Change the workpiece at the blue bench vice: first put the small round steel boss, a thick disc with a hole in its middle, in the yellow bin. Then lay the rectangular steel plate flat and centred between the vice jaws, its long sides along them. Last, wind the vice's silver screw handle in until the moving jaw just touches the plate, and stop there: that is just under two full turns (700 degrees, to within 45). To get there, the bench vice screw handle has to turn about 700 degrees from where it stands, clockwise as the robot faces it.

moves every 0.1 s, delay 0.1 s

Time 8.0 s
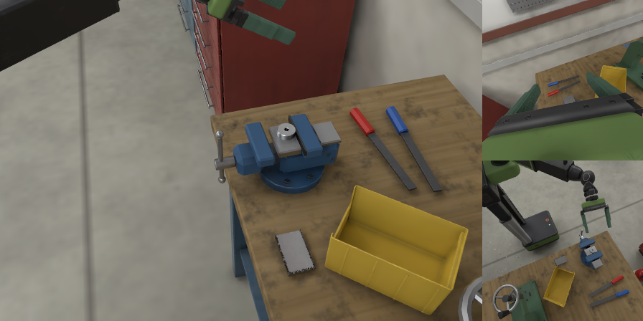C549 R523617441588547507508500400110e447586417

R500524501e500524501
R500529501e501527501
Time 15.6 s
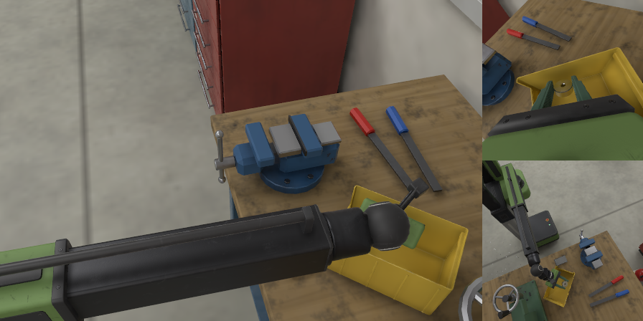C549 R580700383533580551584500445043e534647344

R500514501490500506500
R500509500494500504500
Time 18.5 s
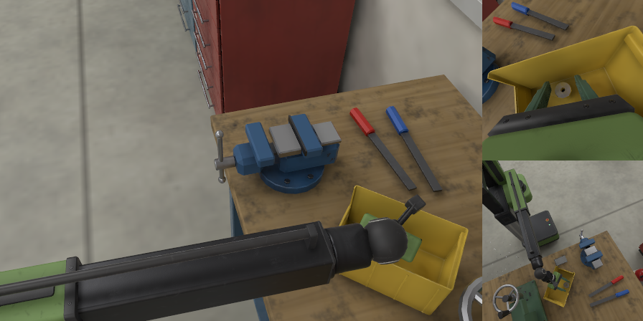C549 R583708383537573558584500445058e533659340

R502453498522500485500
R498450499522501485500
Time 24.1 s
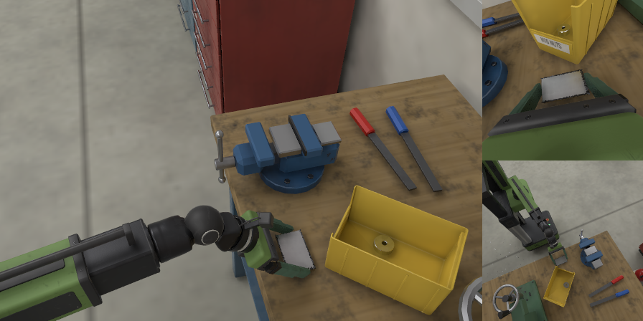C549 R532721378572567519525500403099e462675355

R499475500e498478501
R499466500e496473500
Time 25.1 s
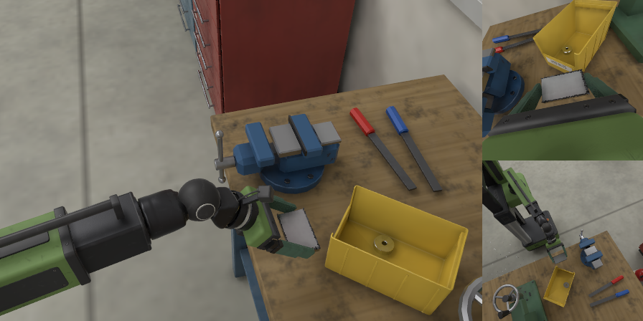C549 R532698378573566519525500403100e460653355

R500476500e502473501
R499484500
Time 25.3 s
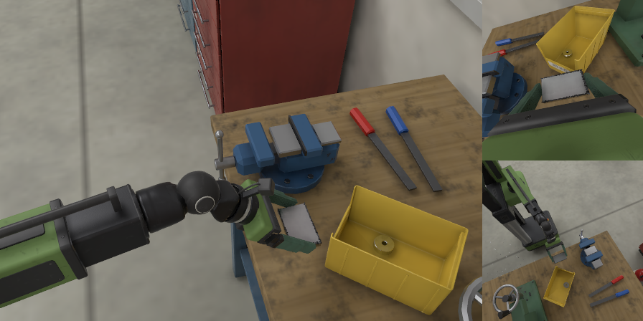C549 R532693379572566519525500403100e461648355

hold
R499497500
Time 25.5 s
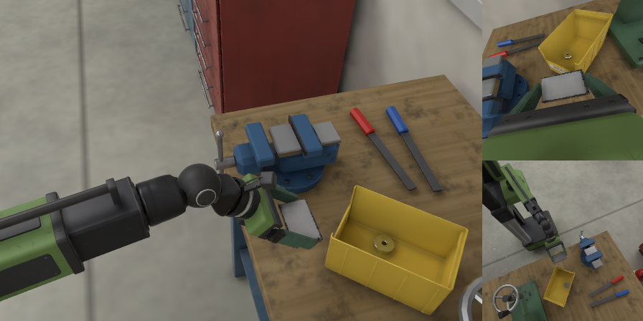C549 R532691379572567519525500403099e461645355

hold
hold
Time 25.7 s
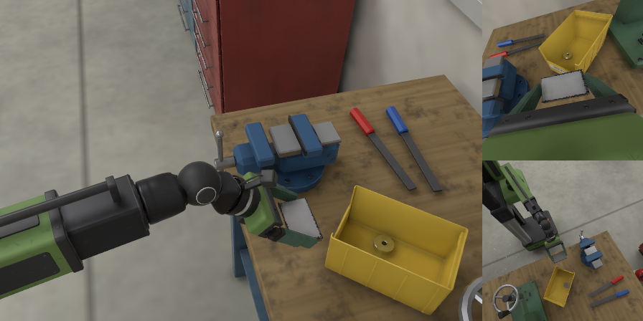C549 R532691379571567519525500403099e461645355

R501490502501500494500
R502480506502500489500
R502470519504500484500
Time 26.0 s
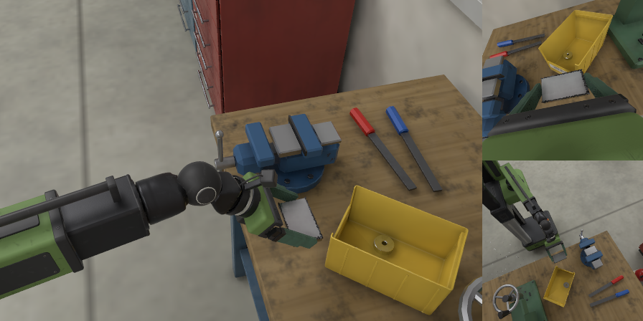C549 R533689379573566519525500403100e460645355

R501466533504500482500
R499471549504500485500
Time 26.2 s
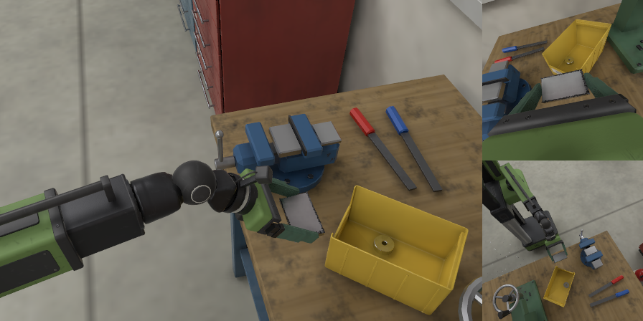C549 R533685382578559520525500403100e457645358

R496479560503500489500
R493489566
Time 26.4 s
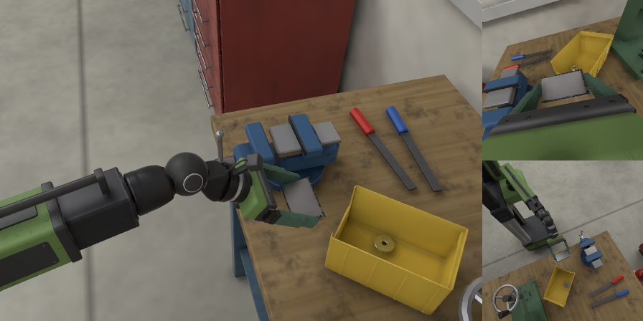C549 R533680389583552521525500403100e455645365

R492494568501500497500
R491498569
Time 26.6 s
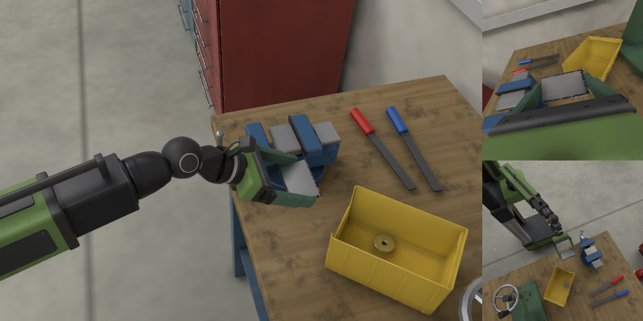C549 R532679400584549521525500403099e454646374

R491499568
R491500568500499501500
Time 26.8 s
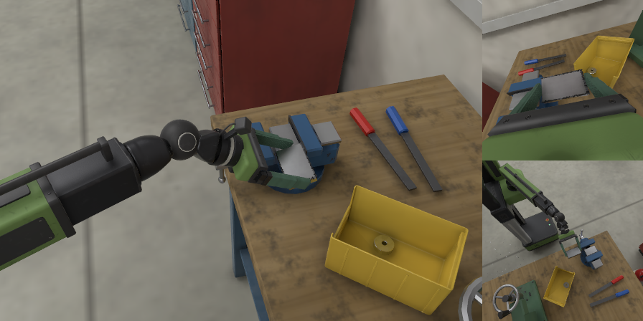C549 R530679411585549521524500403099e453646384

R492501565
R493504559499499502500
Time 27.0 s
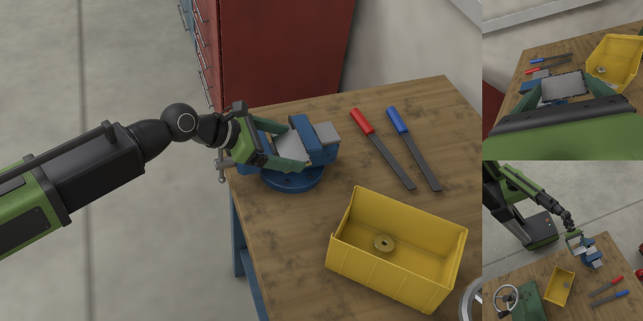C549 R529679422584549521525500403099e453646394

R494507550499500504500
R496510536499500505500
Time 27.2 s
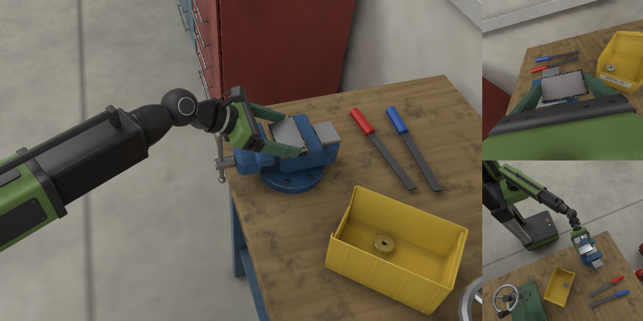C549 R527680432584550521525500403099e453646402

R497511523499500506500
R498508511
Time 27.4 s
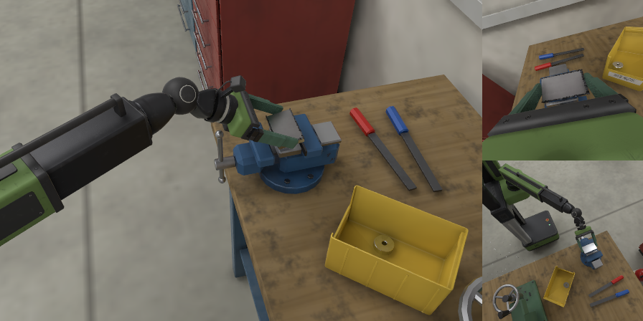C549 R527682437582553521525500403099e454646407

hold
hold
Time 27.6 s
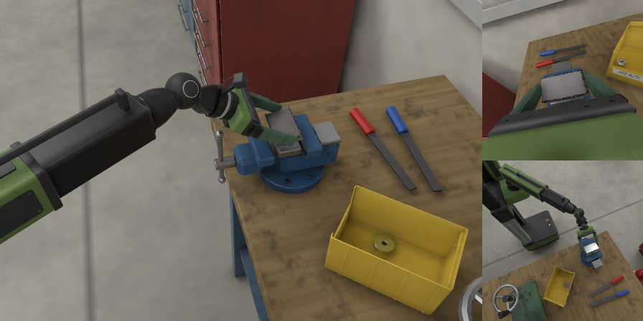C549 R527683439581555521525500403099e455646408

hold
R500499500500500500500
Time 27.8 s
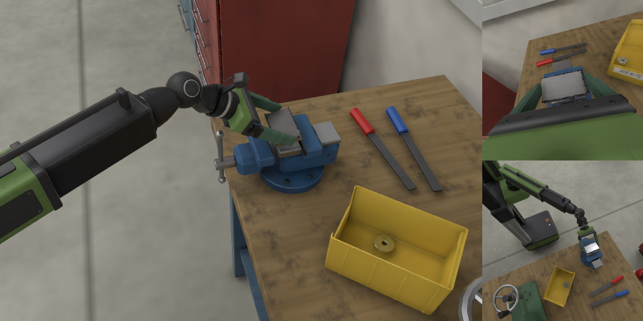C549 R526683439580556521525500403099e454646408

hold
R500502500500500502500
R500507499499500504500
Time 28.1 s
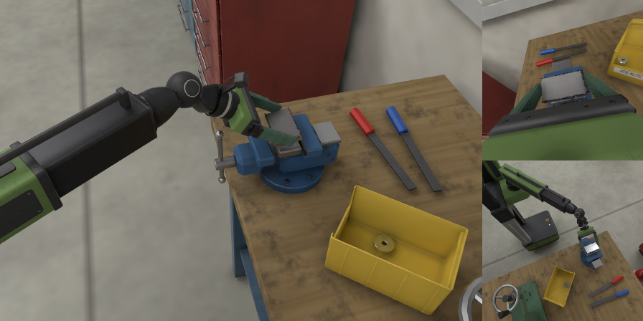C549 R527684439580556521525500403099e455646408

R500511499498500506500
R500513500498500507500
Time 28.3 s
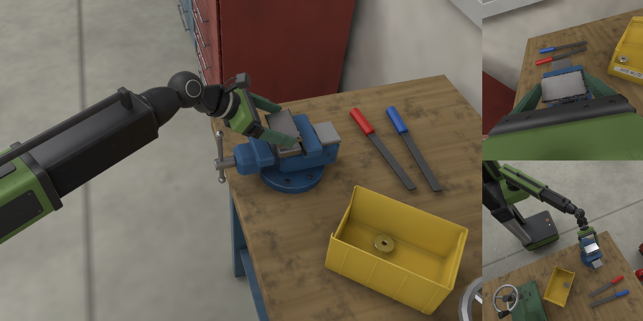C549 R527685439578559520525500403099e456646408

R499512500498500507500
R499511500499500507500
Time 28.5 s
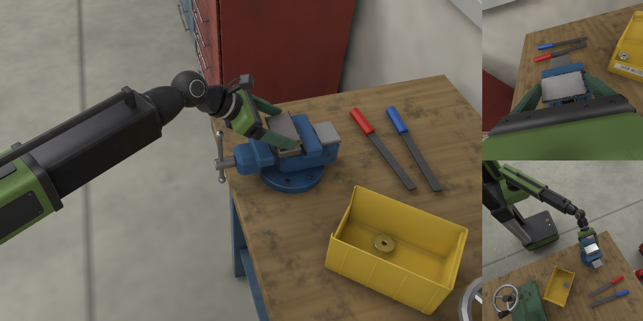C549 R527688439576562519525500403099e458646409

R499509500499500506500
R500506499
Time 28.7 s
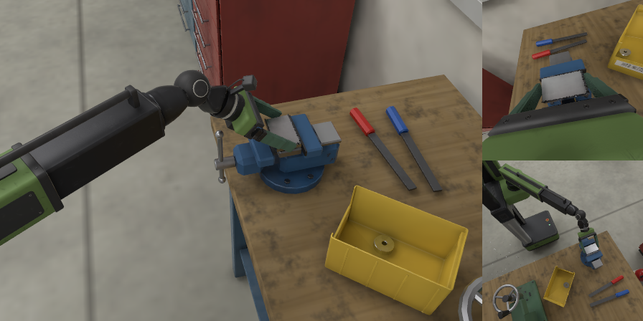C549 R527689439574565519525500403099e459646409

R500504500499500503500
hold
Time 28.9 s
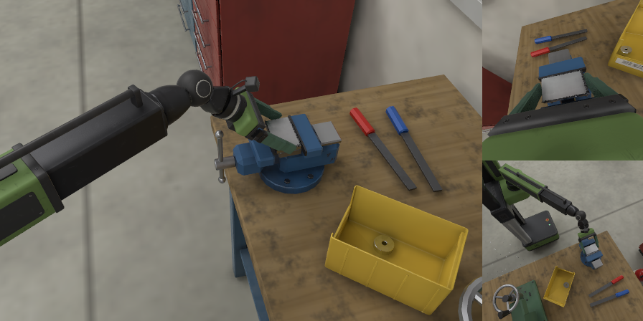C549 R527690439573566519525500403099e460646410

R499500500
hold
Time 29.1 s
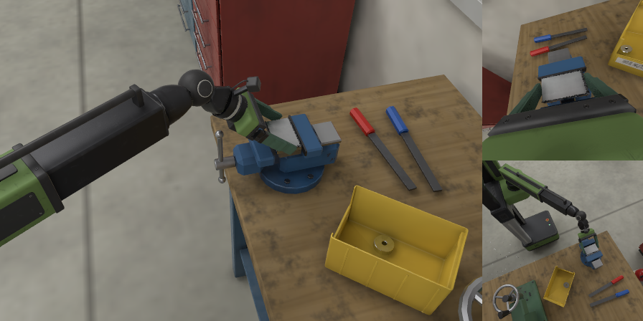C549 R527691439572567518525500403099e460646410

hold
R499500500500500500514
hold
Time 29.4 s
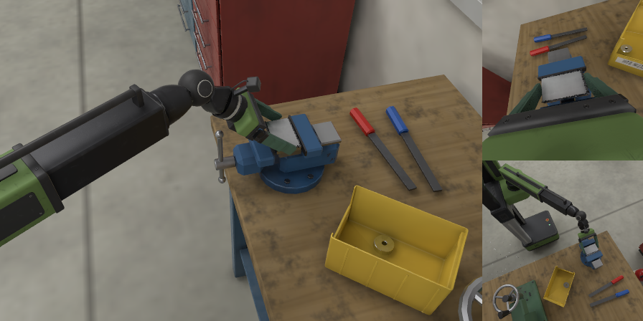C549 R527691439572567518525500403104e460646410

hold
R500500500
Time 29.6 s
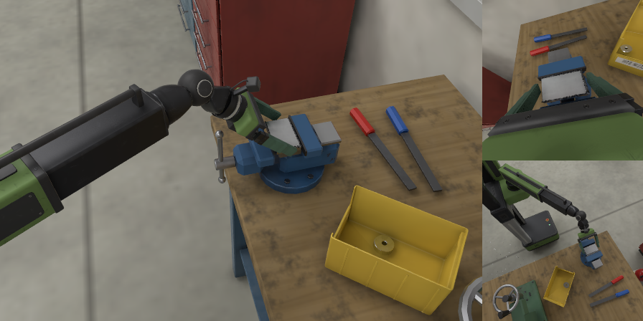C549 R527691439572567518525500403110e460646410

R500495500501500498500
R500487501502500493500
R498477501503500488500
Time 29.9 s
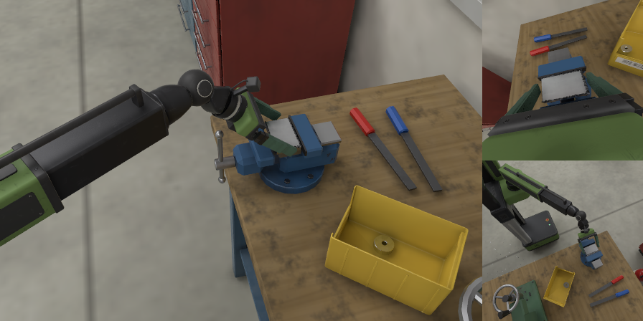C549 R527690439573566519525500403110e459646409

R495467502504499483500
R487460502505499480460
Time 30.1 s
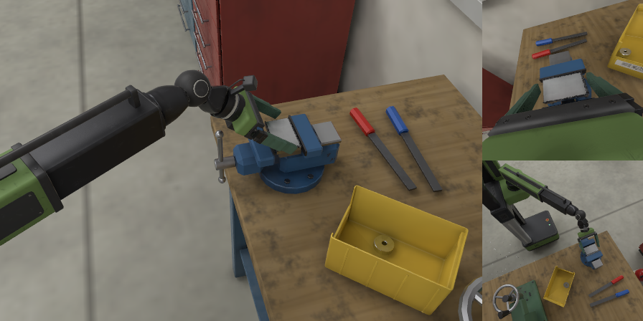C549 R526687439577561520525500403110e456646409

R478455503505498479460
R468454503505497479460
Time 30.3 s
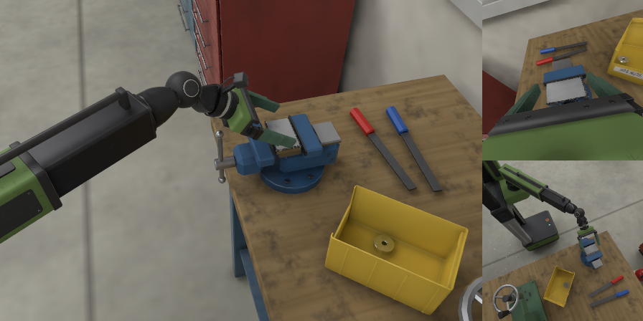C549 R525680440583552522525500403103e449646407

R458454503505496479460
R451457503505496481460
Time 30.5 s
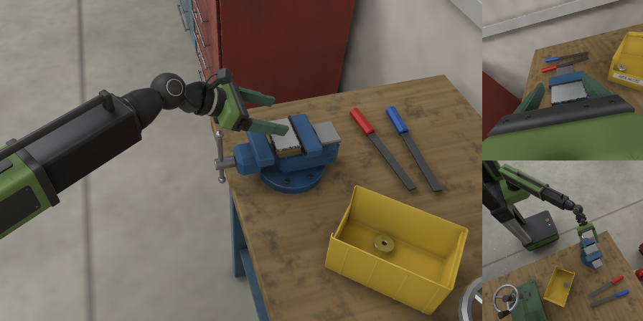C549 R519674440588541524527500404074e441646405

R446460502505497483460
R446464501505497485460
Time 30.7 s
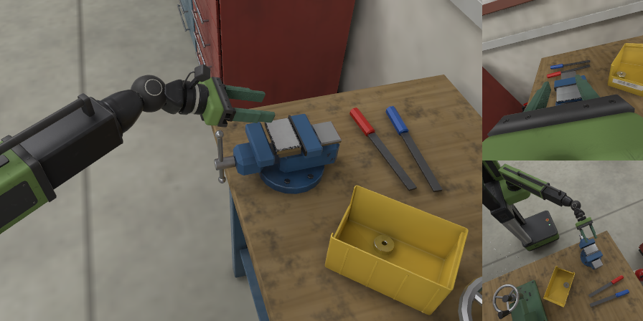C549 R511667440591532528529500404045e432646402

R449468499504498487462
R455473498504499489500
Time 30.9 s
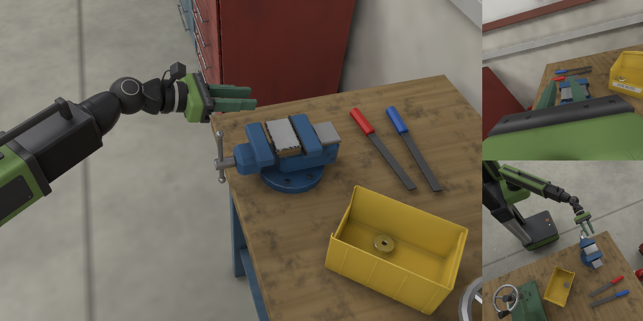C549 R503662440593524530531500405017e423646400

R463478498503499491500
R474484498502500494500
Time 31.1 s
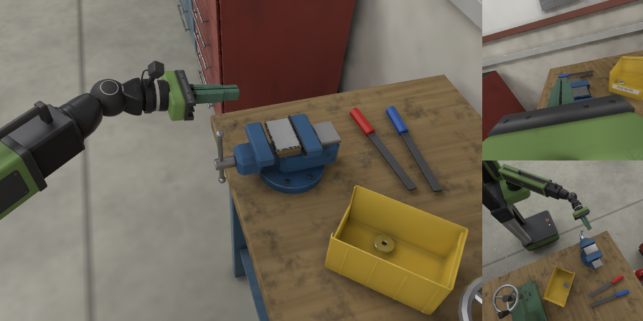C549 R495658440594518531531500405000e417646399

R485490499501500496500
R493495499
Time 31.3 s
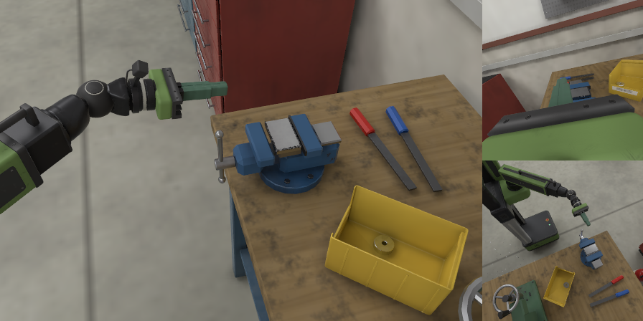C549 R491655439594514531531500405000e413646398

hold
hold
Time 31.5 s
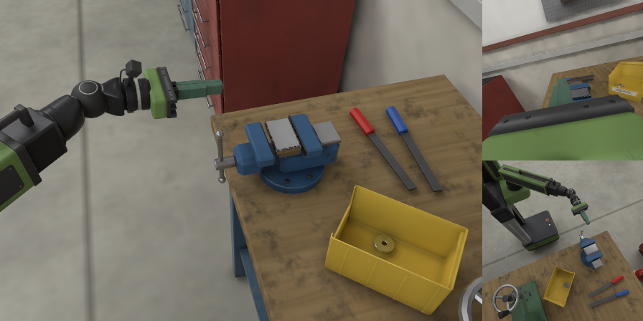C549 R490655439594513531531500405000e413646398

hold
hold
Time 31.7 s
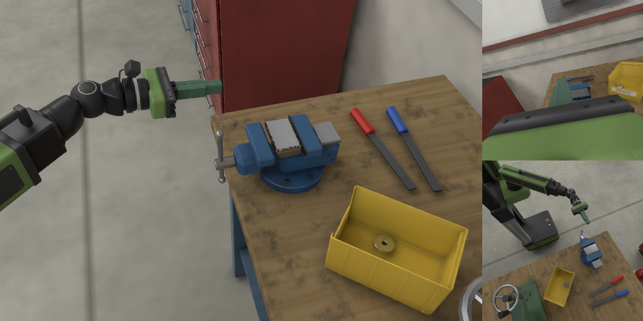C549 R490655439594513531531500405000e413646398

R500503500
R500509500e500508500
R500517500e500516500
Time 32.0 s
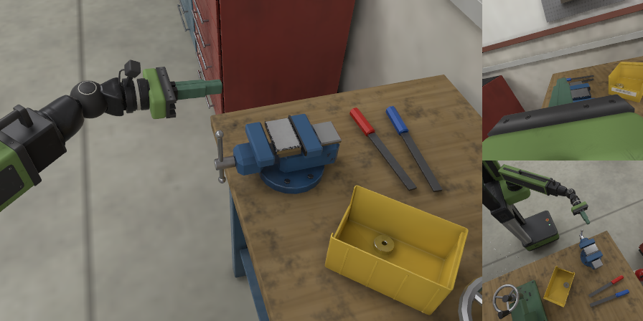C549 R490655439594513531531500405000e413647398

R500524501e500523500
R500531501e501527500
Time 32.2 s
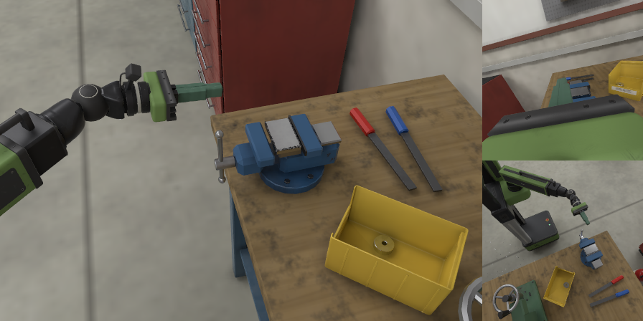C549 R490659439594513531531500405000e413650398

R500536500e501530500
R500536500e501530500
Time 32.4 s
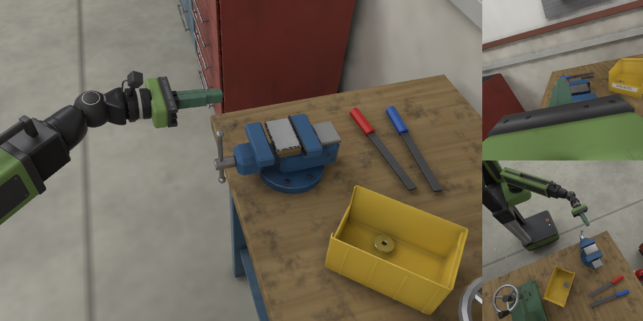C549 R490664439594514531531500405000e413655398

R500536500e501530500
R500534500e500530500
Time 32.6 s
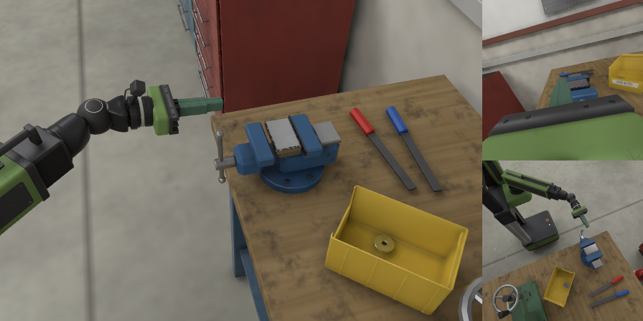C549 R490669439594514531531500405000e413660398

R500534500e500530500
R500532500e500530500
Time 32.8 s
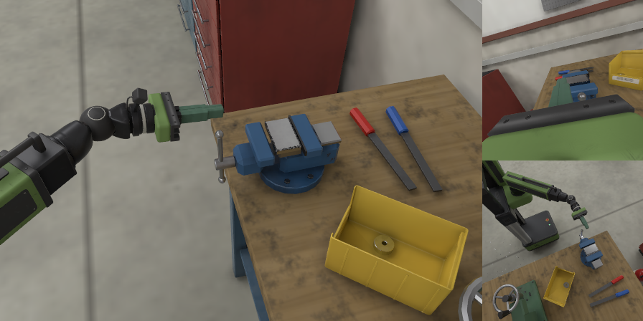C549 R490675439594515531531500405000e413665398

R500532500e500530500
R500532500e500530500
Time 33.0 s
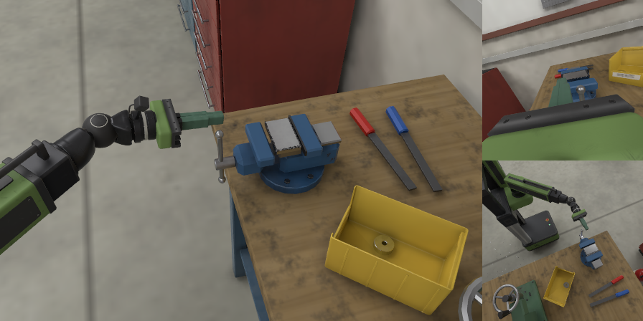C549 R490679439594514531531500405000e413670398

R500533500e500530500
R500533500e500530500
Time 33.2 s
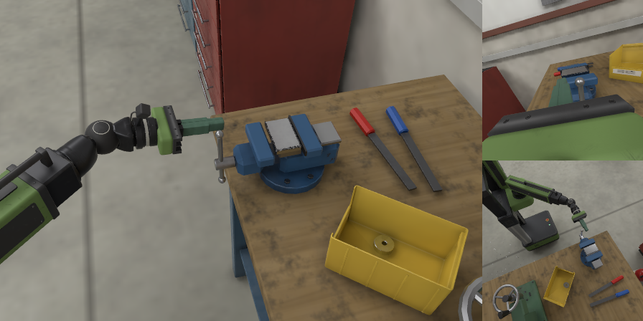C549 R490684439594514531531500405000e413675398

R500533500e500530500
R500529500e500530500
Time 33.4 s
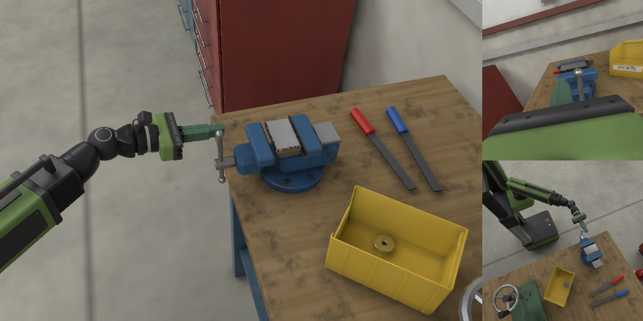C549 R490689439594514531531500405000e413680398

R500524500e500528500
R500516501e500519500
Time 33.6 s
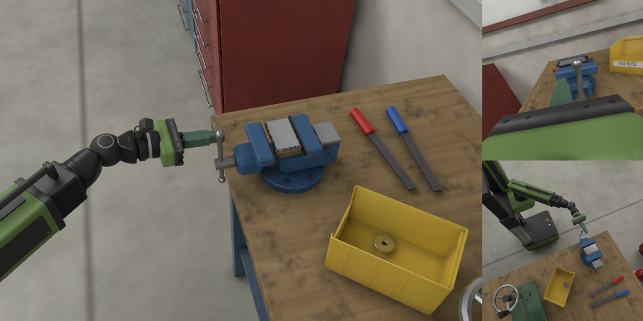C549 R490694439594514531531500405000e413685398

hold
hold
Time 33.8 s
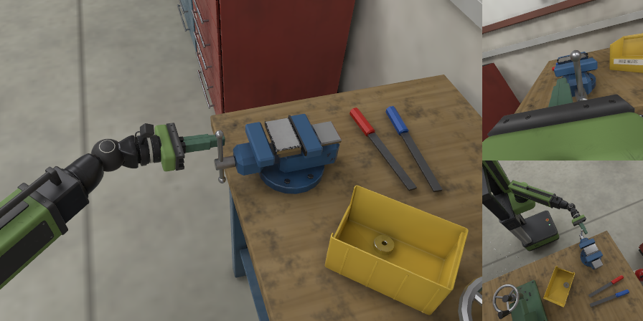C549 R490696439594513531531500405000e413687398

R500500500
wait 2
R502495493501501498500
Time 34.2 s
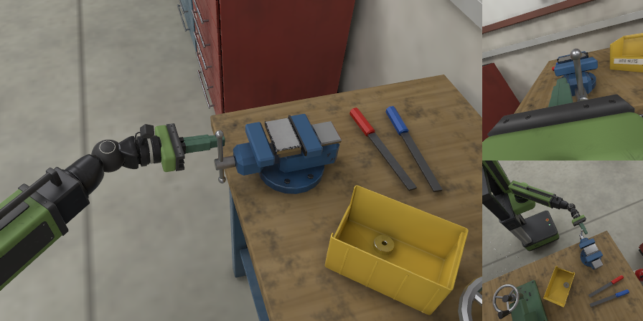C549 R490696439594513531531500405000e413687398

R504491485501503497500
R508490472501505496500
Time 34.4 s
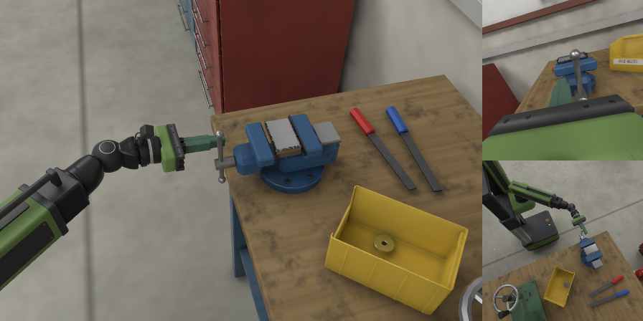C549 R491695437595511530530500405000e413687397

R510493463501508497500
R512502458500509501500
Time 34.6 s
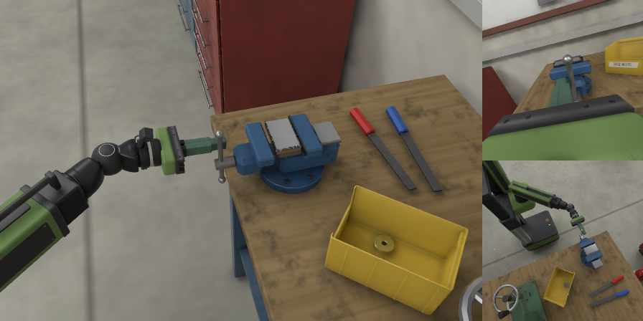C549 R492694433596509527527500404000e413687394

R512513456499510506500
R511526460497509511500
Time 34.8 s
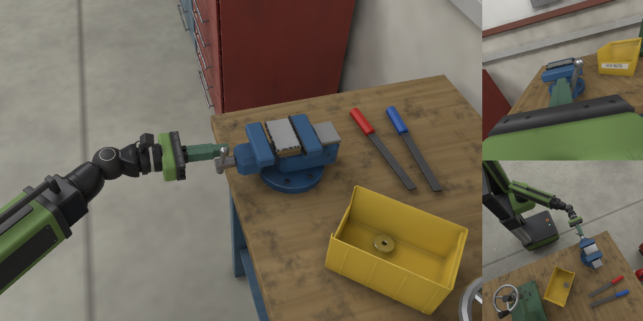C549 R494695426597511523523501403000e414687391

R509537468496508516500
R505546481496505520500
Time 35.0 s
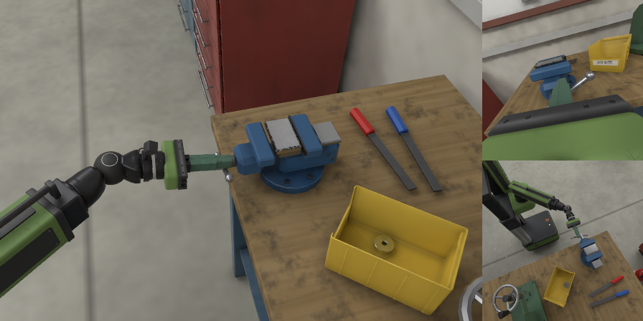C549 R496699421597518518518500402000e416687389

R500550494496502522500
R495549509496499522500
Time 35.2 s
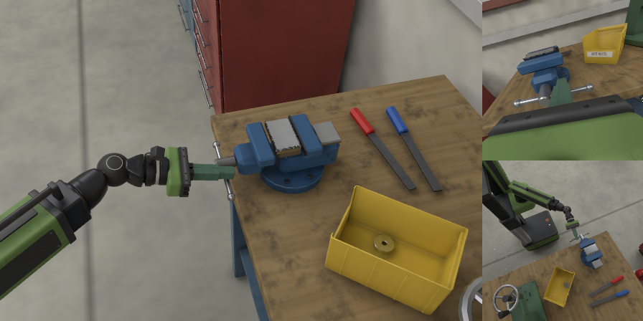C549 R497707419594529516516500401000e417687389

R491545523496496521500
R488535535497492516500
